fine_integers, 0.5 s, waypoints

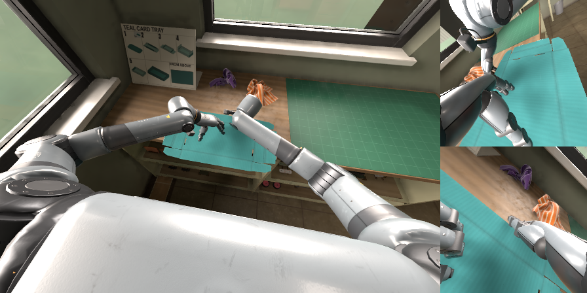R 603 -11 810, -18 0 -98, 98 0 -18, 0, tips 67 95 80, 27 81 104, 6 84 111, -16 79 105. L 505 124 837, -4 -2 -100, -57 82 1, 96, tips 17 13 122, 29 -106 123, 6 -107 125, -18 -107 121. Base. Head 10 60. Camera 116 12 1423, 49 9 -87, 17 -98 0
60319,-1109,81025,-21246,-21329,1877,0,6702,9488,7956,2722,8070,10443,560,8448,11096,-1577,7882,10539,50475,12352,83726,9325,-29570,45,9600,1737,1312,12181,2907,-10604,12347,560,-10707,12479,-1799,-10697,12102,0,0,0,1747,10481

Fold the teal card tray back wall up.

60314,-1104,81025,-21243,-21329,1874,0,6703,9486,7961,2707,8023,10429,560,8463,11115,-1564,7882,10543,51509,11781,83767,4146,-30652,225,9600,1765,1221,12174,2906,-10597,12349,560,-10735,12488,-1799,-10703,12099,2,-1,0,1722,10464
